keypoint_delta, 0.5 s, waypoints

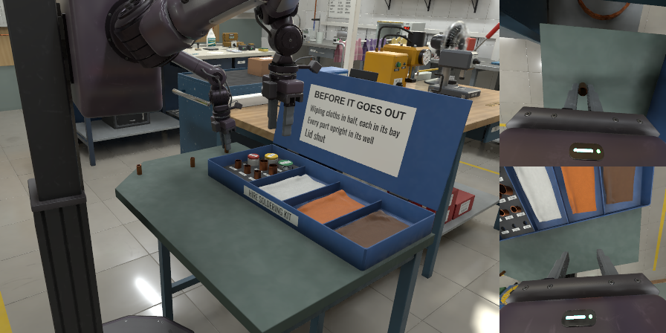R 81 280 952, -1 100 0, 49 0 -87, 53. L -78 534 1533, 13 99 10, 60 0 -80, 16. Base. Camera 562, 1 37 93, 100 -3 0

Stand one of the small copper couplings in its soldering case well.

R500500500500500500500500500 L499491500498500505503501497 B500500500
